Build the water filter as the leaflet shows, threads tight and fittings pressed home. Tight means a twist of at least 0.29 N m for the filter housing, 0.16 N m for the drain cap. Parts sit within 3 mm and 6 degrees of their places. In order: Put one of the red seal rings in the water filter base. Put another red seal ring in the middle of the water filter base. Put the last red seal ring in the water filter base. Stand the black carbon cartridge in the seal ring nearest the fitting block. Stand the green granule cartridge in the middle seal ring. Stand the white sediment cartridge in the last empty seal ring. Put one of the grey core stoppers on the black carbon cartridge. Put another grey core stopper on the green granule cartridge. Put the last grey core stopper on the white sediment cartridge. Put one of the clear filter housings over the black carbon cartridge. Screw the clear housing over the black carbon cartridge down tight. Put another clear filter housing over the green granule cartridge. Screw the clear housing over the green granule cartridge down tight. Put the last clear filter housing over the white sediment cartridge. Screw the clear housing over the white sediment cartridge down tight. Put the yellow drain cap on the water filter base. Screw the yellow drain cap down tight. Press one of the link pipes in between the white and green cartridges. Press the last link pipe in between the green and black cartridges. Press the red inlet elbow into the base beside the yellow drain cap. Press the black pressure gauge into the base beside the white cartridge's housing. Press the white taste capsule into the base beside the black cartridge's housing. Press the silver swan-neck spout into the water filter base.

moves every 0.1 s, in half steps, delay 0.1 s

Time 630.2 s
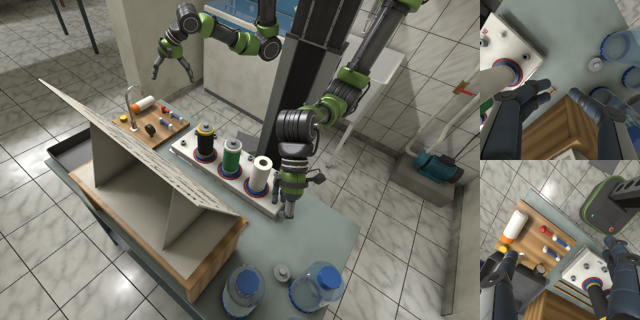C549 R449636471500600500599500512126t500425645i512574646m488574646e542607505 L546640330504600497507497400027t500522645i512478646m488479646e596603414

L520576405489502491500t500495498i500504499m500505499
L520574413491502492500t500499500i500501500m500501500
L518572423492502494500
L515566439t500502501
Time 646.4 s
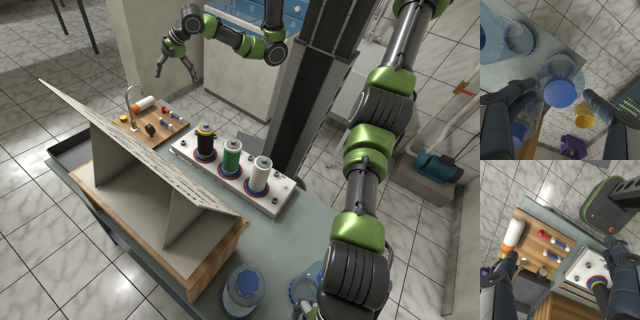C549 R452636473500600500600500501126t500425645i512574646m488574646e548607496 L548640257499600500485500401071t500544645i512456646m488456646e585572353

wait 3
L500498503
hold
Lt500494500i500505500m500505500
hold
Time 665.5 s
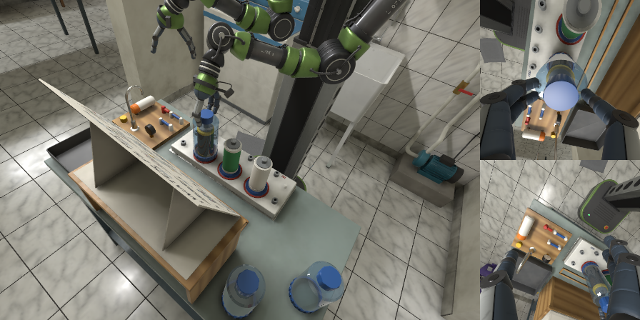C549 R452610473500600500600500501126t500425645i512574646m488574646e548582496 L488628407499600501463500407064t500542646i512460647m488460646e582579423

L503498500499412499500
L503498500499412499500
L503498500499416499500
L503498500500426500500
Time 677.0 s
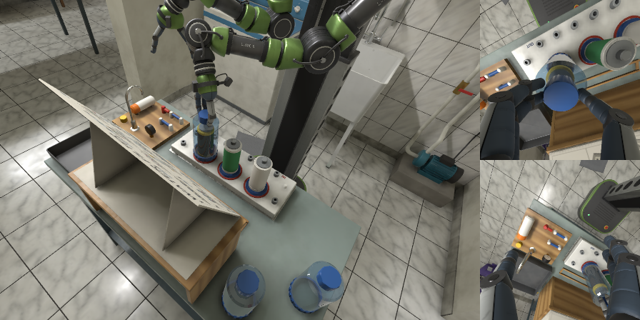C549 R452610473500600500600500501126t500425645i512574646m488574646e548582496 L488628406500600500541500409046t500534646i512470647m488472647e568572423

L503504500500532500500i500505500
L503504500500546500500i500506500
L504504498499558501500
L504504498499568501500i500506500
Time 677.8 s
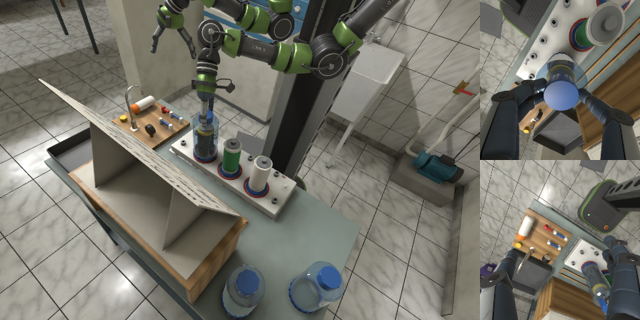C549 R452610473500600500600500501126t500425645i512574646m488574646e548582496 L488628407500600501490501401045t500535646i512472647m488472647e576576423

L504502498499574501500t500488497i500510497m500509498
L504502498499574501500t500484496i500514496m500512497
L504502498499576501500
L504502498499576501500t500486497i500515497m500511497
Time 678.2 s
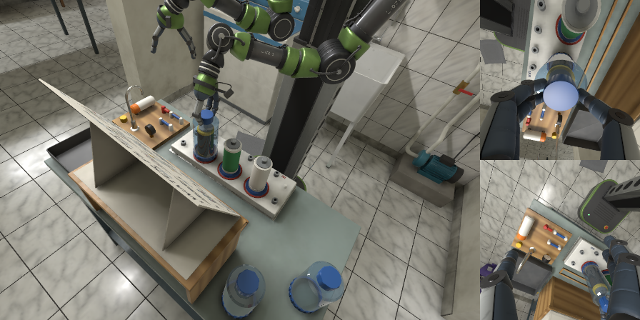C549 R452610473500600500600500501126t500425645i512574646m488574646e548582496 L488628406500600501452501412041t500532645i512473646m488474646e583579422

L504502498499576501500
L504502498499574501500
L501502499500572503500
L501502499500562503500
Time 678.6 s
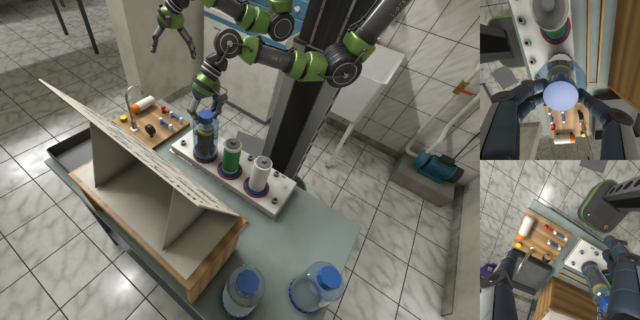C549 R452610473500600500600500501126t500425645i512574646m488574646e548582496 L488629407501600501422501438040t500531645i512473647m488474646e588580421

L501502499500550503500
L501502499500534503500
hold
hold
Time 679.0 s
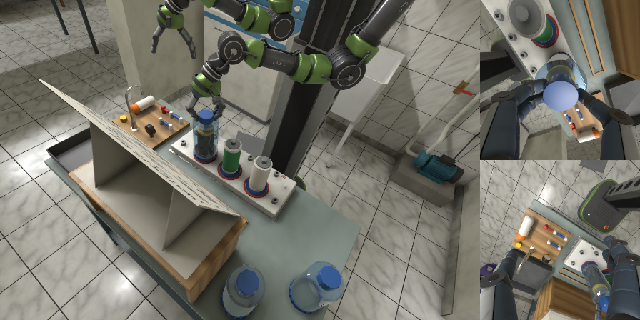C549 R452610473500600500600500501126t500425645i512574646m488574646e548582496 L488629406501600501407501463040t500531645i512473647m488474646e590581420

hold
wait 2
L501502499499500501500t500493499i500507499m500506499
Lt500499500i500501500m500501500
Lt500501500i500498500m500499500
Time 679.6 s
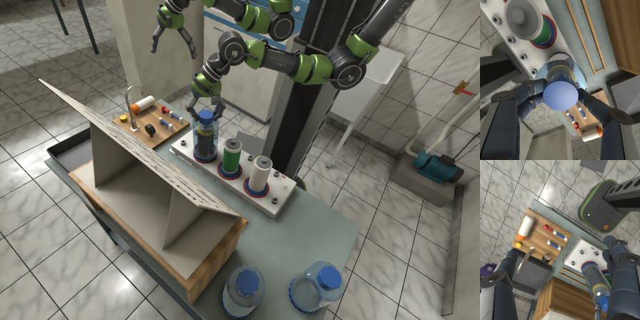C549 R452610473500600500600500501126t500425645i512574646m488574646e548582496 L488629406501600501406501466041t500532645i512473647m488474646e590581420

Lt500503500i500497500m500497500
Lt500504500i500496500m500496500
Lt500509500i500489500m500489500
Lt500510500i500486500m500486500
Li500486500m500485500
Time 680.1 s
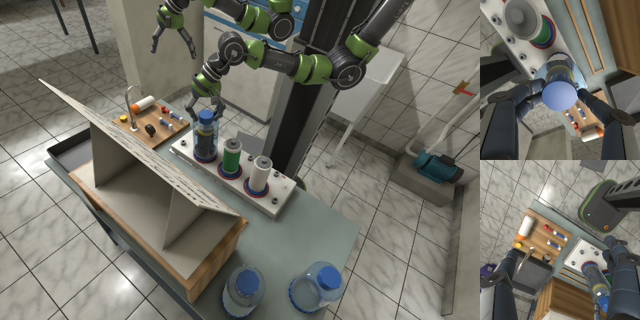C549 R452610473500600500600500501126t500425645i512574646m488574646e548582496 L488629406500600500406500466050t500536645i512469646m488470646e590581420

Lt500503500i500489500m500488500
Lt500499500i500492500m500491500
L504500501
Li500500501m500501500
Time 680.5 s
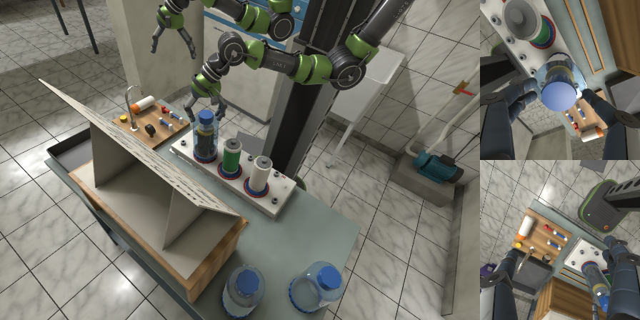C549 R452610473500600500600500501126t500425645i512574646m488574646e548582496 L488629406500600500406500466070t500543645i512456646m488455646e590581420

Li500504500m500505500
Li500506500m500506500
hold
Lt500495500
Lt500491500i500505500m500505500
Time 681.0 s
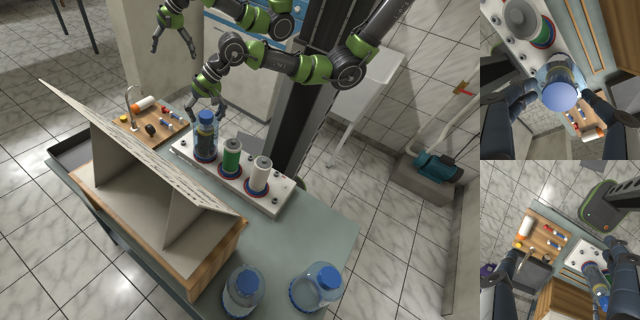C549 R452610473500600500600500501126t500425645i512574646m488574646e548582496 L488629406500600500406500467065t500541645i512458646m488458646e590581420

L503498500500494500500t500500501i500502500m500502500
L501498501500480500500
L503498503500462500500t500501500i500503500m500503500
L501498501500440500500i500503500
L501500501500426500500m500503500
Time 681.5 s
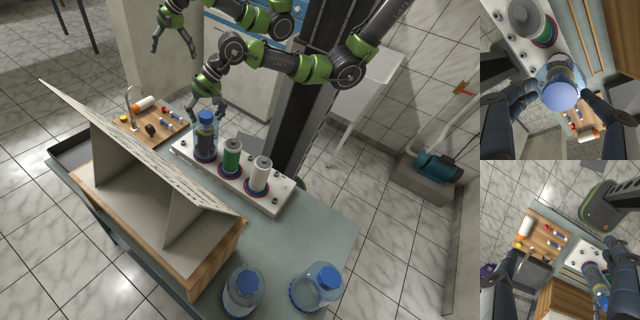C549 R452610473500600500600500501126t500425645i512574646m488574646e548582496 L488629406500600500409500459065t500541646i512458646m488459646e590581421

L501500501500418500500t500501500i500503500
L500500500499414501500i500504500
L500498500499412501500
L501498499499412501500m500503501
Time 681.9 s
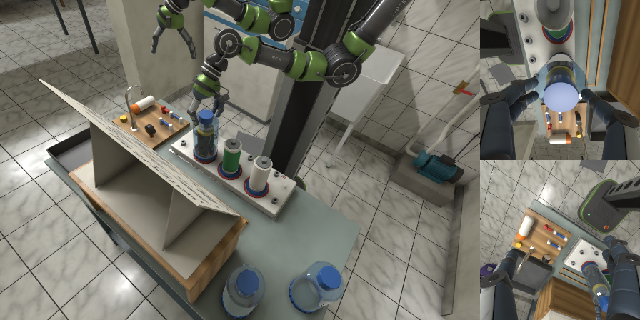C549 R452610473500600500600500501126t500425645i512574646m488574646e548582496 L488629406500600501433501426065t500542646i512459647m488459646e586580422

L501498499500412500500i500504500
L501500499499412499500
L501500499499412499500t500499500m500503500
L501500499499412499500
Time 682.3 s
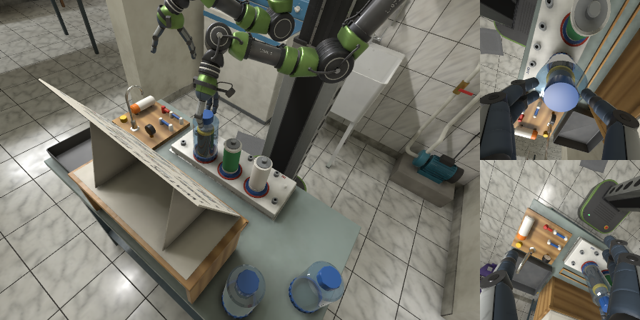C549 R452610473500600500600500501126t500425645i512574646m488574646e548582496 L488629406499600501474501404065t500542646i512459647m488460647e580578423

L503500500499410499500i500505500
L503500500499418499500
L504500498499430499500m500503499
L504500498499450499500
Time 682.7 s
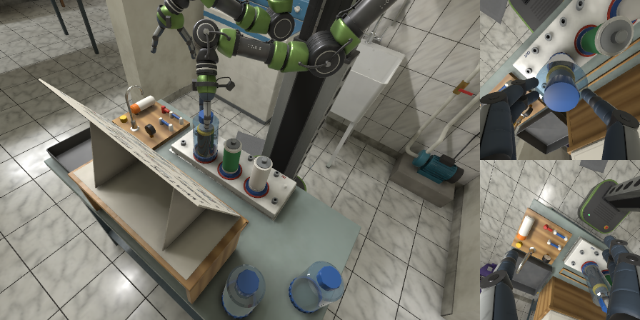C549 R452610473500600500600500501126t500425645i512574646m488574646e548582496 L488629407499600500520500402065t500542646i512460647m488460647e571574423

Lm500502499
hold
Lt500498499
Li500505499
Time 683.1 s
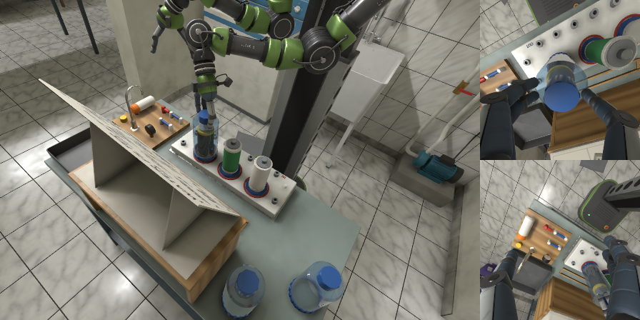C549 R452610473500600500600500501126t500425645i512574646m488574646e548582496 L488629407499600500541500409065t500542646i512460647m488460646e568572423

hold
Lt500498500
Lt500494500m500505500
Lt500488499i500509499m500509499
Lt500483498i500513499m500513499
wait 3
L503502500500508500500
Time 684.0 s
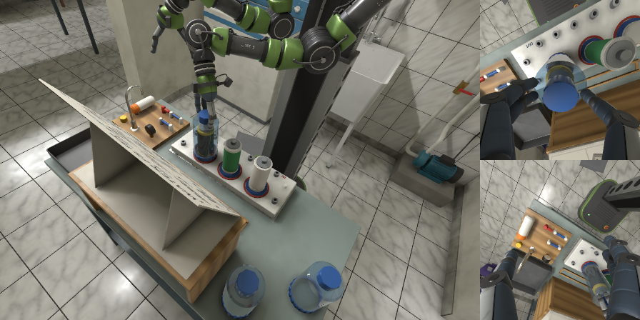C549 R452610473500600500600500501126t500425645i512574646m488574646e548582496 L488629406500600500541500409065t500541645i512458647m488459647e568572423

L503502500500516500500
L504502501500524500500
L504504501500532500500
L503502500500546500500
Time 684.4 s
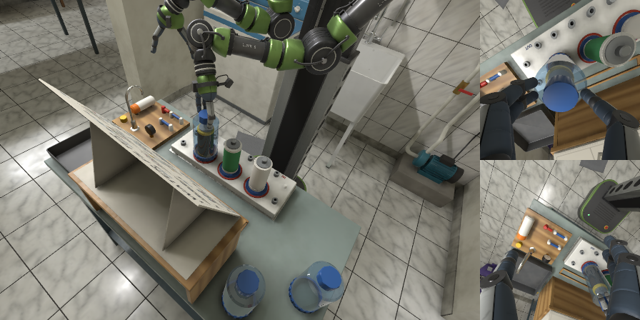C549 R452610473500600500600500501126t500425645i512574646m488574646e548582496 L488629406500600500534500406065t500541645i512458647m488459647e569572423

L503502500500558500500
L503502500500568500500
L503502500500572500500
L503502500500574500500
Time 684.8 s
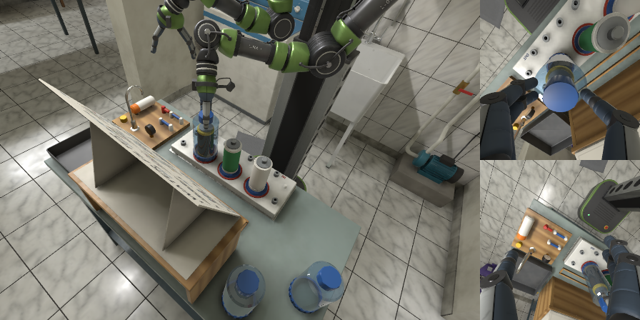C549 R452610473500600500600500501126t500425645i512574646m488574646e548582496 L488629406500600500504500400065t500541645i512458647m488459647e573575423

L503502500500574500500
L503502500501574501500
L503502500501574501500
L503502500501574501500
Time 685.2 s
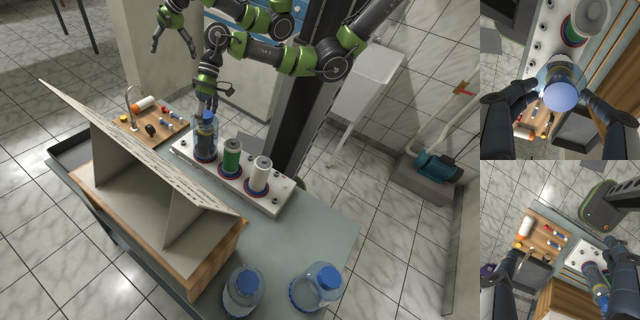C549 R452610473500600500600500501126t500425645i512574646m488574646e548582496 L488629406500600500466500406065t500540645i512458647m488459647e580578423

L501502501500576500500
L501502501500576500500
L501502501500574500500
L501502501501574501500
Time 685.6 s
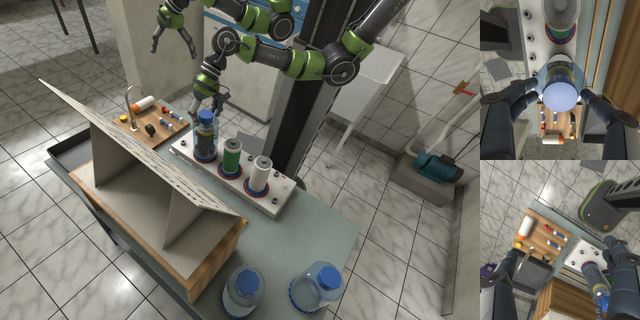C549 R452610473500600500600500501126t500425645i512574646m488574646e548582496 L488629406500600500432500427065t500540645i512458647m488459647e585580422

L501502501501572501500
L501502501501564501500
L501500501501550501500
L501500501500534500500
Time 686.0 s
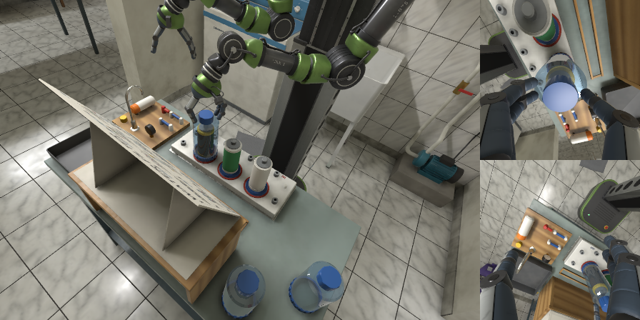C549 R452610473500600500600500501126t500425645i512574646m488574646e548582496 L488629406500600500410500456065t500540645i512458647m488459647e589581421

hold
hold
hold
hold
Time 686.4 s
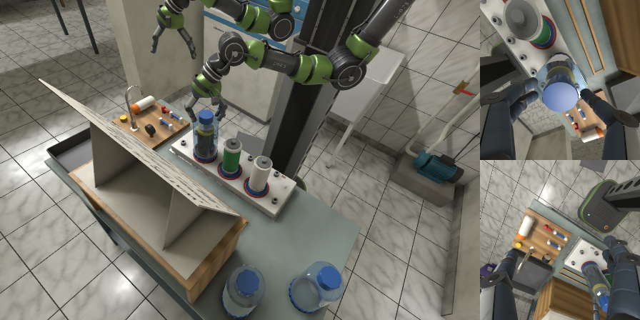C549 R452610473500600500600500501126t500425645i512574646m488574646e548582496 L488629406500600500406500466065t500540645i512458647m488459647e590581420

hold
Lt500485498i500513498m500513498
Lt500491499i500509499m500508499
Lt500498500i500504499m500503499
Lt500501501i500502500m500501500
hold
L501500501m500502500
Li500503500
Lt500501500
hold
L501500501501492501500i500504500m500503500
L501500501501480501500
L501500501500460500500t500501499i500504499
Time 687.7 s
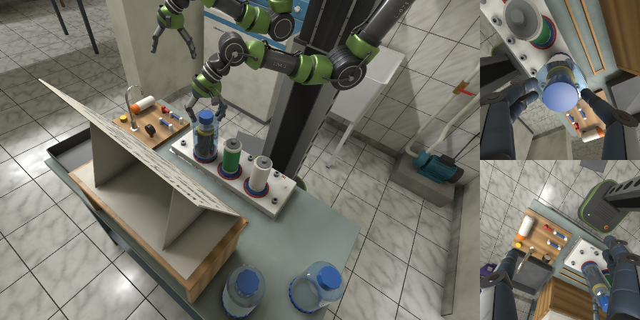C549 R452610473500600500600500501126t500425645i512574646m488574646e548582496 L488629406500600500406500466065t500541646i512458647m488459647e590581420

L501500501500440500500i500504499
L500500500499426501500m500503500
L500500500499418501500i500504500
L500500500499414501500
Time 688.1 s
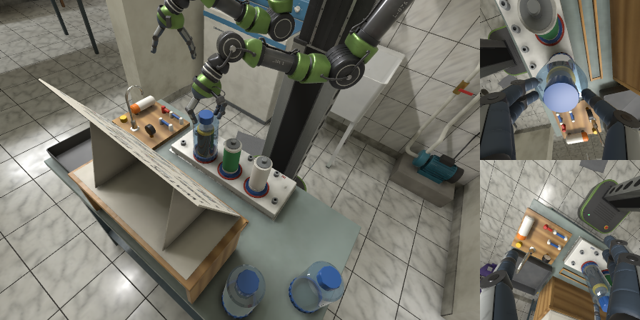C549 R452610473500600500600500501126t500425645i512574646m488574646e548582496 L489629406500600501418501443065t500542645i512459646m488460647e589581421

L500500500499412501500i500505500
L500500500497410500500t500499501
L500500500497410500500
L500500500499410499500
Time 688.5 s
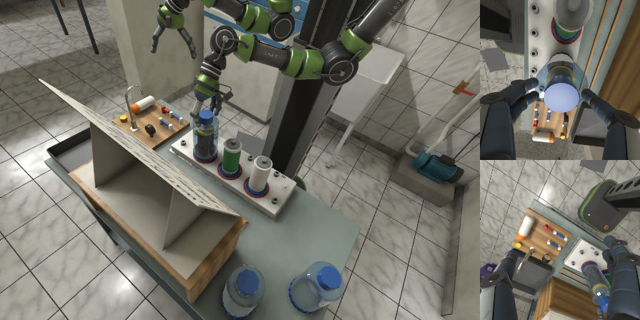C549 R452610473500600500600500501126t500425645i512574646m488574646e548582496 L489629406500600501452501413065t500542645i512460646m488460647e583579422

L500500500499410499500
L501500499500410500500
L501500499499410499500t500498500
L501500499499418499500
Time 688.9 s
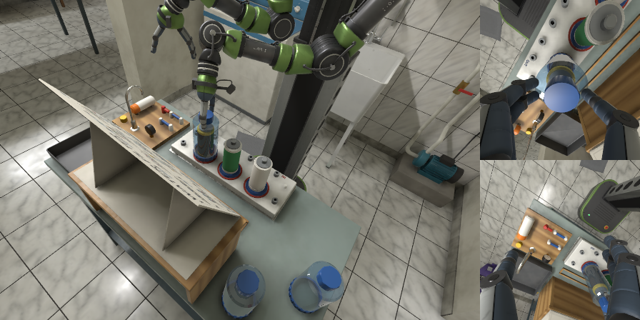C549 R452610473500600500600500501126t500425645i512574646m488574646e548582496 L488629407500600501497501400065t500542646i512460647m488460647e575576423

L503502497499432499500
L503502497500450500500
Lt500497500
hold
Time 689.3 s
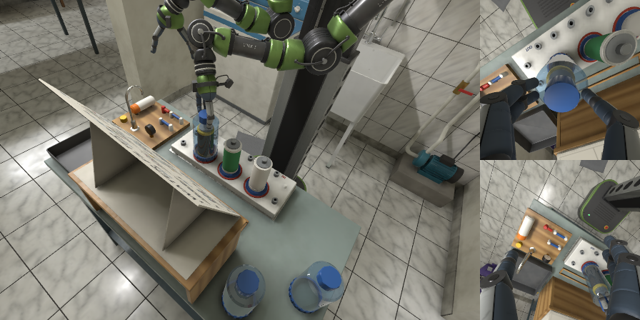C549 R452610473500600500600500501126t500425645i512574646m488574646e548582496 L488629407500600500535500406065t500542646i512460647m488460647e568572423

hold
hold
L504502498499498499500
hold
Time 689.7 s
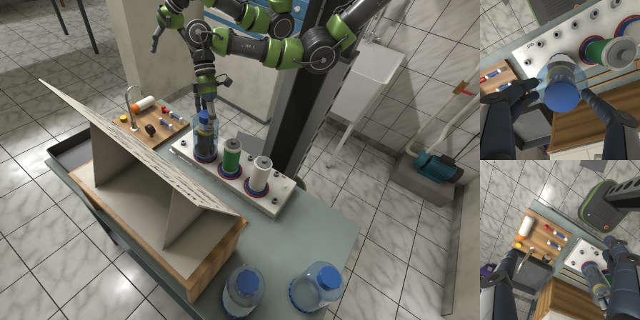C549 R452610473500600500600500501126t500425645i512574646m488574646e548582496 L488629407499600500541501409065t500542646i512460647m488460647e568572423

Lt500497499m500502499
Lt500496499
Lt500494499i500506499m500505499
Lt500488498i500509499m500509499
Lt500483498i500514499m500514499
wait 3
